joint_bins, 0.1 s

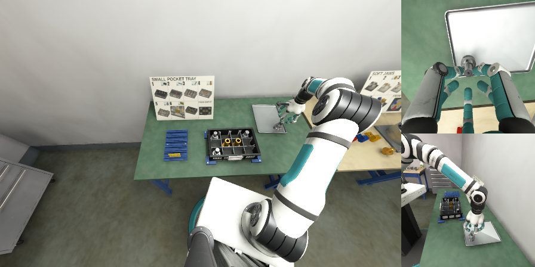R joints 10 49 71 0 60 30, 714 -109 119, 0 0 -100, 77 -64 0, 40, tips 0 -28 147, 27 -8 146, 16 23 146, -16 22 146, -27 -9 146. Torso joints 717. Base. Camera 8 211 800, 50 19 -85, 35 -94 0

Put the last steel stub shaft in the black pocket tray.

128 130 127 128 126 128 64 128 128 128 128 128 128 128 128 128 128 128 128 128 128 128 128 128 128 128
